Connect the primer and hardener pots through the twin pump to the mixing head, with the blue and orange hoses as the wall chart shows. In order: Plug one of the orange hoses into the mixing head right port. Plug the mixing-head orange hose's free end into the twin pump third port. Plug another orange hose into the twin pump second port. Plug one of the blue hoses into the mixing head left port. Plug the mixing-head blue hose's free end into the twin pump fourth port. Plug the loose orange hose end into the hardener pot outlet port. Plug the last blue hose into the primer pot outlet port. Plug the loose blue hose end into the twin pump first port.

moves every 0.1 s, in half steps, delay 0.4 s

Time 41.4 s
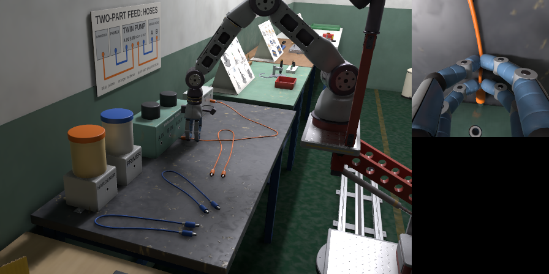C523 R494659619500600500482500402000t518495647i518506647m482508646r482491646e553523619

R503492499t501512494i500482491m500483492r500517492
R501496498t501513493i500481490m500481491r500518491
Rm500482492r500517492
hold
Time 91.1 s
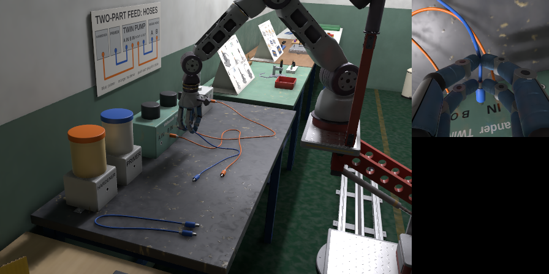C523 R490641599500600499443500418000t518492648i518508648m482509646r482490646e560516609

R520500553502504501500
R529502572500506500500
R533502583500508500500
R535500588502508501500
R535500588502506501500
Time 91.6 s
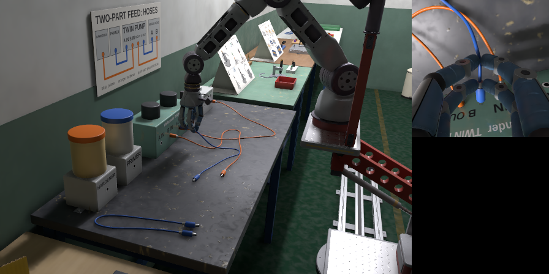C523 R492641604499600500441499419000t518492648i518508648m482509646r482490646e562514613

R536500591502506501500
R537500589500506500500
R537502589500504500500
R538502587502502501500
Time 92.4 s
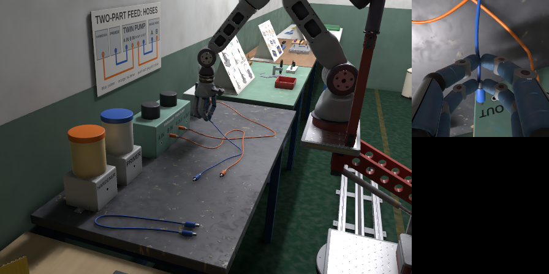C523 R506642640498600500435499424000t518492648i518508648m482509646r482490646e570508631

R541510586504486502500
R542508587502486501500
R542508587502486501500
R541508584502486501500
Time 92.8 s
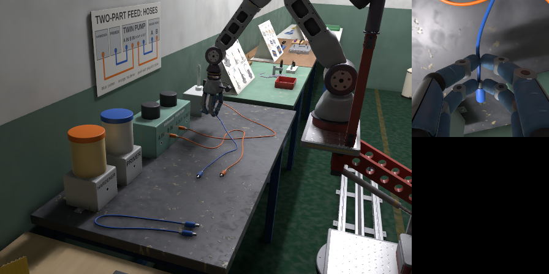C523 R515644659497600501440499420000t518492648i518508648m482509646r482490646e573507640

R536512575502484501500
R528514565503480503500
R515514550503480503500
R503514537501482503500
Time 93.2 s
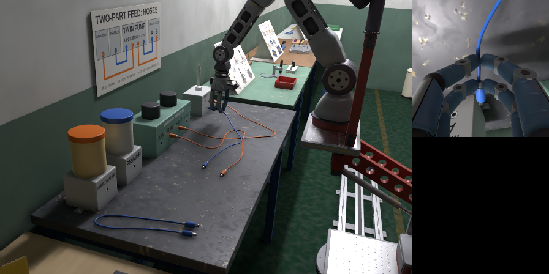C523 R523645675496600501447499415000t518492648i518508648m482509646r482490646e577507650

R490512522502486501500
R481508513502488501500
R479504508
R479500508
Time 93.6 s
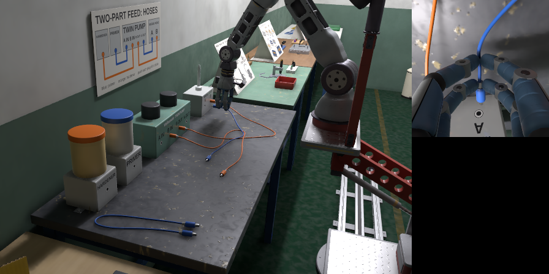C523 R528648687494600502459499409000t518492648i518508648m482509646r482490646e578509657

R485498504
R489500504
hold
hold
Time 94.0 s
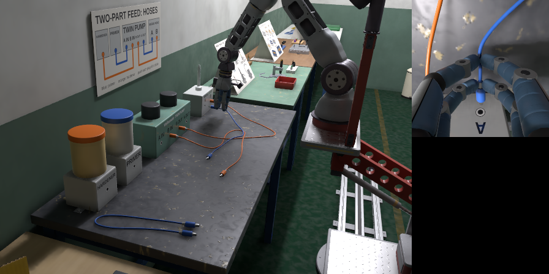C523 R524650690493600502465499406000t518492648i518508648m482509646r482490646e576512658

hold
R497500501
R497500503
R494498504
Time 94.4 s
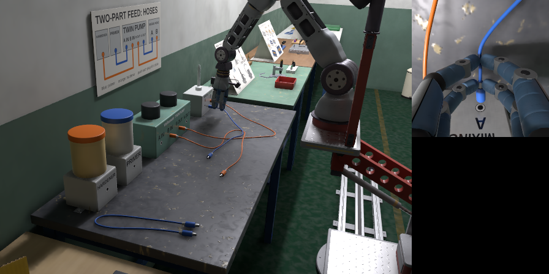C523 R522649691493600502465499406000t518492648i518508648m482509646r482490646e575512658

R493498506
R491500505
R491500505
R492500503
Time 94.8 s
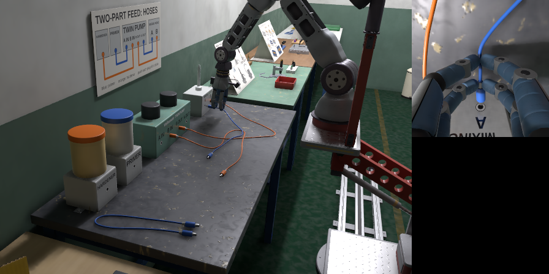C523 R521649691493600502465499406000t518492648i518508648m482509646r482490646e575512659

R493500501
hold
Ri500489495m500494497
Rt500509496i500487494m500492497r500508497
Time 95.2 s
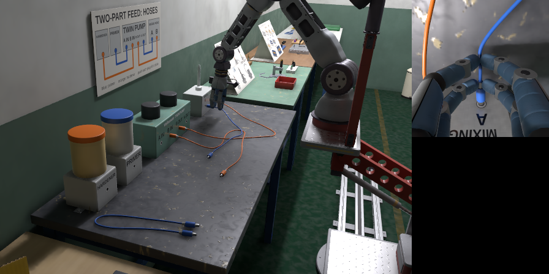C523 R520649692493600502465499406000t518492648i518508648m482509646r482490646e574513659

Rt500510495i500486493m500491496r500509496
Rt500511495i500484492m500489495r500511495
Rt500512495i500483492m500488495r500513495
R497500503t500512494i500482491m500487494r500513494
R494498504
R492498503
R489498504
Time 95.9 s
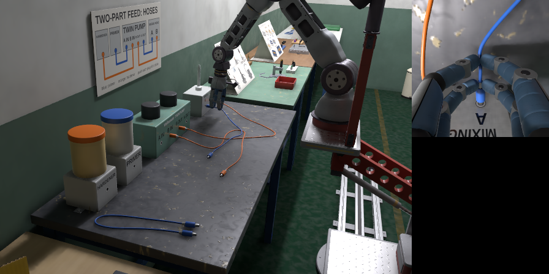C523 R520649692494600502465499406000t518493648i518508648m482509646r482490646e574513659

R489500504
R489498506
R486498507
R486498507
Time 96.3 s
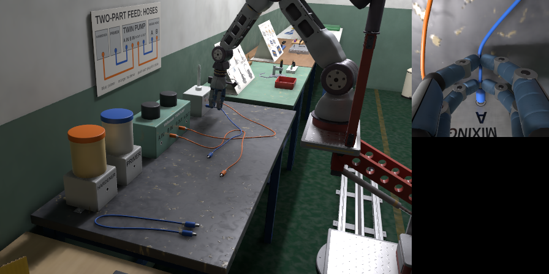C523 R519649692494600502465499406000t518493647i518508648m482509646r482490646e573514659

R487498505
hold
hold
hold
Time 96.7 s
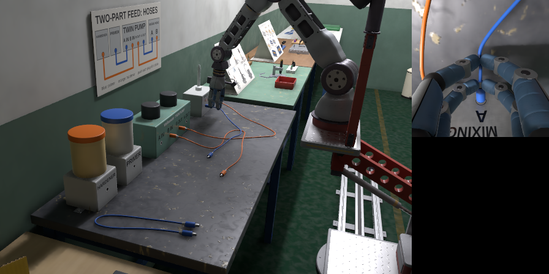C523 R518649693494600501465499406000t518493647i518508648m482509646r482490646e573514659

R497500503
R499500502
R502500501
R503500499r500512495
hold
Rt500510496i500486494m500492497r500508497
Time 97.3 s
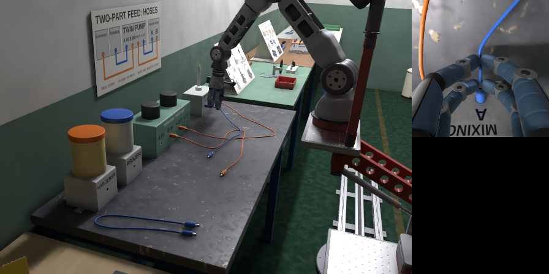C523 R517649693494600502465499406000t518493647i518508648m482509646r482491646e573514659

Rt500507497i500490496m500495498r500505498
hold
hold
Rt500505497i500492496m500496498r500504498
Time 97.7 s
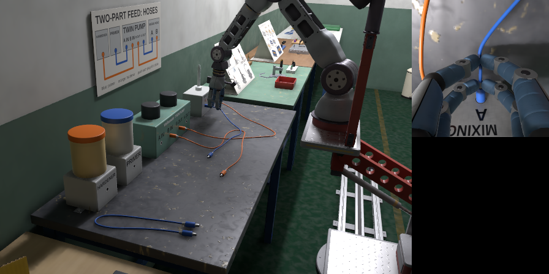C523 R518649693493600502465499406000t518493647i518508648m482509646r482491646e573514659

Rt500500498i500498497m500500499r500500499
Rt500495499i500505498m500504500r500497500
Rt500494499i500506499m500505500r500496500
Rt500494500i500506500m500505501r500496501
Rt500497500m500502501r500498501
